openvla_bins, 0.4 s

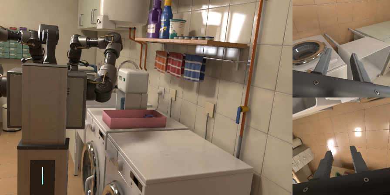R -507 -132 1947, -27 75 60, 30 66 -69, 39. L -701 -139 1900, -10 76 64, -2 -64 76, 41. Base. Camera 1375, 8 -98 -18

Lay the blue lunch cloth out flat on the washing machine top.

129 128 128 128 128 128 90 129 128 128 128 128 128 95 128 128 94
